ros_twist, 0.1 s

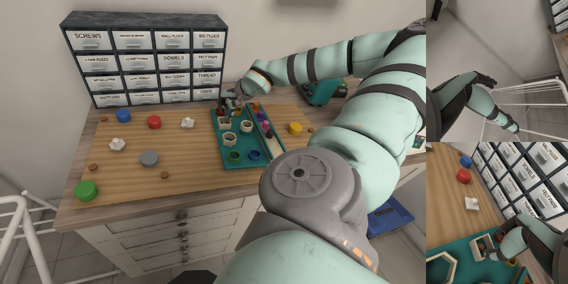R 374 -536 80, 0 0 -100, 97 -24 0, 22, tips 12 15 105, 12 64 105, 6 36 62. L 481 201 369, 0 0 -100, -100 0 0, 81, tips 13 10 103, 18 -89 104, 3 -90 105. Base. Head -52 42. Camera 94 -67 490, 39 -58 -71, -78 -62 8

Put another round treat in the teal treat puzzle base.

right_twist: {linear: {x: 0.001, y: 0.001, z: 0.036}, angular: {x: 0.00, y: 0.00, z: 0.00}}
right_gripper: {position: 0.022}
right_thumb: {thumb_x: 0.000, thumb_y: 0.000, thumb_z: 0.000}
right_index: {index_x: 0.000, index_y: 0.000, index_z: 0.000}
right_middle: {middle_x: 0.000, middle_y: 0.000, middle_z: 0.000}
left_twist: {linear: {x: 0.000, y: 0.000, z: 0.000}, angular: {x: 0.00, y: 0.00, z: 0.00}}
left_gripper: {position: 0.081}
left_thumb: {thumb_x: 0.000, thumb_y: 0.000, thumb_z: 0.000}
left_index: {index_x: 0.000, index_y: 0.000, index_z: 0.000}
left_middle: {middle_x: 0.000, middle_y: 0.000, middle_z: 0.000}
cmd_vel: {linear: {x: 0.000, y: 0.000}, angular: {z: 0.00}}
head: {pan: 0.00, tilt: 0.00}
